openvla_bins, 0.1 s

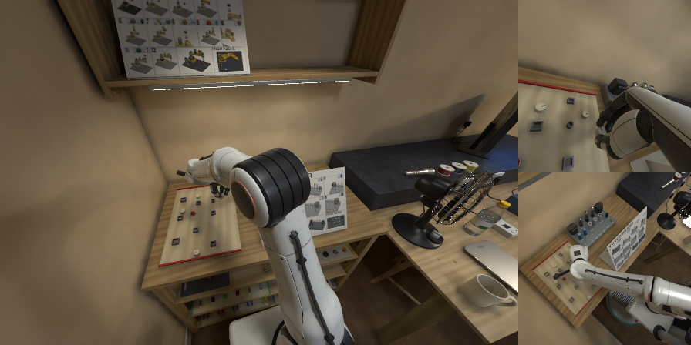R -190 110 879, -2 77 64, 35 -59 72, 13, tips 21 50 176, 34 85 178, 8 85 178, -14 61 79, -31 59 73. Base. Camera 1545, 0 -79 -61

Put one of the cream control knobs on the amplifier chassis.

141 122 133 128 137 136 0 128 128 128 128 128 128 128 128 128 128 128 128 128 128 128 128 128 128
